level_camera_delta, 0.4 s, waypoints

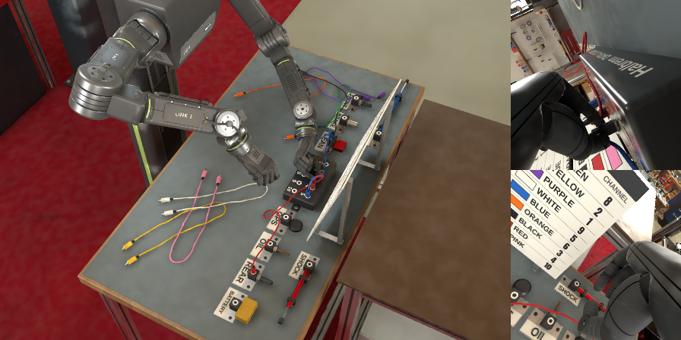R -15 1121 869, 0 100 0, 89 0 -46, 5, tips 15 26 91, 15 52 92, 5 37 62, -8 34 56, -18 32 50. L 143 1330 1041, 59 36 -72, 78 -1 63, 2, tips 10 -29 104, 13 -49 106, 5 -38 53, -8 -36 47, -18 -35 43. Base. Camera 1381, -2 78 63, 100 3 0

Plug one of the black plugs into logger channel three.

R501500499500500500499t500500500i500500500m499500500r499500500l500500500 L501500500501500500499t504497499i501503498m500502504r500502505l501502504 B500500500
